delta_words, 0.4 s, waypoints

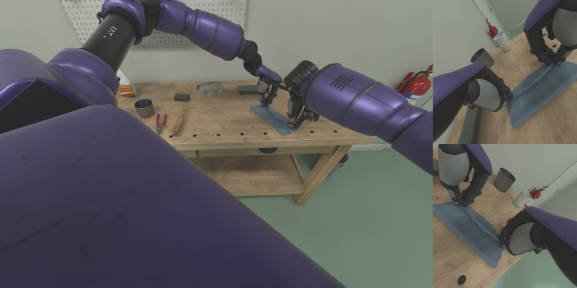R 387 561 677, 1 100 -1, 77 0 64, 0, tips 29 78 216, 41 101 217, 10 94 219, -17 75 98, -39 73 89. L 283 560 882, 1 100 0, -93 0 -36, 0, tips 27 -72 218, 43 -90 220, 10 -89 219, -18 -75 98, -39 -74 89. Camera 589, -1 72 69, 100 1 0

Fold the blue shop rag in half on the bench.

R left 3 down 4 tipnear 1 tipleft 2t500519492i498495498m500488495r500500500l501500500 L left 1 down 3 near 1 tipnear 1 tipleft 2t502473490i496512495m499513493r500500500l501500500
